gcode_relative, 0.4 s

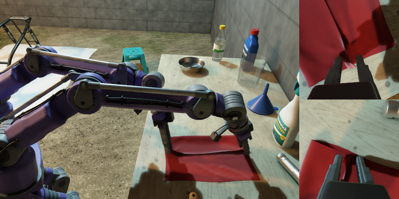R 601 -630 24, 43 -10 -90, -38 -92 -7, 24. L 386 -470 26, -4 -43 -90, -79 -54 30, 24. Camera -27 -905 648, 50 66 -57, 80 -60 0

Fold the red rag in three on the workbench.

T1 G91 G1 X-15.9 Y-21.9 Z13.6 A-0.8 B-0.2 C2.0 S34.1
T2 G91 G1 X-15.6 Y-19.7 Z12.2 A-2.2 B-4.4 C-7.2 S33.8
